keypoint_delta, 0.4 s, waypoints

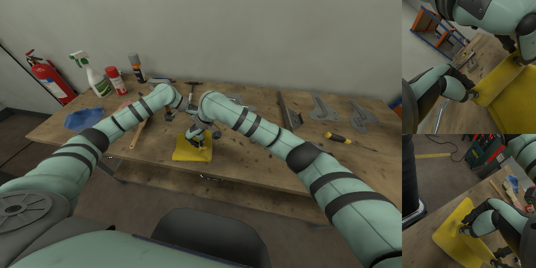R -16 451 307, 25 97 -2, -97 25 4, 3, tips 12 26 105, 18 41 105, 1 42 105. L 3 447 418, 26 97 0, -97 26 4, 3, tips 14 -29 105, 18 -45 106, 6 -44 107. Base. Head 12 48. Camera 702, -1 78 63, 100 1 0

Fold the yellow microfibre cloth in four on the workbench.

R457523503512494500522494499t504531486i498482490m502492496 L454522503523494496514493497t502469485i497520490m498512493 B500500500 E501500
